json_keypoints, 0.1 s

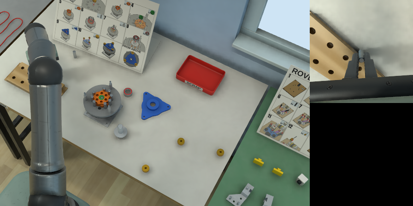R 498 392 862, 0 0 -100, 77 -64 0, 11. Base. Camera -184 -446 2303, 46 24 -86, 51 -86 3
{"arm": {"points": [497.5, 391.6, 981.9, 486.3, 401.4, 861.8, 509.8, 381.7, 861.9]}, "base": [0.0, 0.0, 0.000]}

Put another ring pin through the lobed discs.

{"arm": {"points": [497.5, 391.4, 982.9, 490.3, 398.0, 862.9, 505.7, 385.2, 862.9]}, "base": [0.0, 0.1, 0.000]}
